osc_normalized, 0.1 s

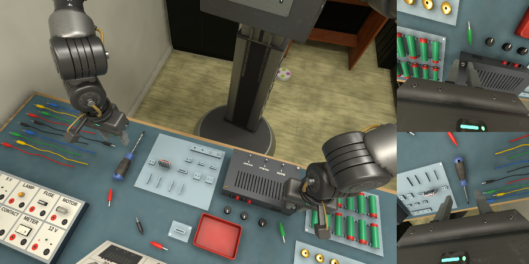R 614 -182 148, 0 0 -100, 20 -98 0, 52. L 515 342 79, 0 0 -100, 20 -98 0, 19. Base. Camera 777 200 719, -45 -28 -85, -50 86 -2

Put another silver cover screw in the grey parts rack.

[0.000, 0.000, 0.000, 0.000, 0.000, 0.000, 0.06, 0.001, 0.000, -0.002, 0.000, 0.000, 0.000, 0.73, 0.000, 0.000, 0.000]
